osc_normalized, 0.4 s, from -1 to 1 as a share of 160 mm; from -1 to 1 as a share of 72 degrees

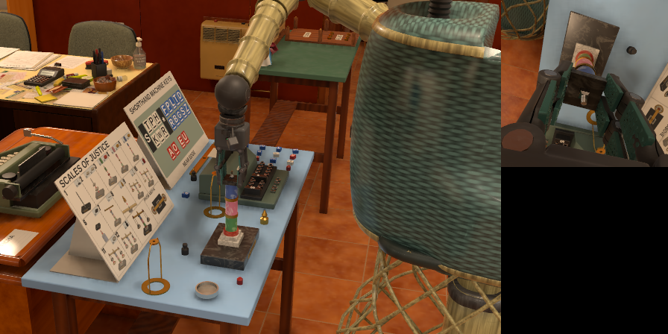R 520 -32 230, 0 -1 -100, 99 17 0, 40. Base. Camera -141 1404 997, 35 -83 -42, -92 -40 3

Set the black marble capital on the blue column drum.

[0.000, 0.000, 0.000, 0.000, 0.000, 0.000, 0.03, 0.000, 0.000, 0.000]
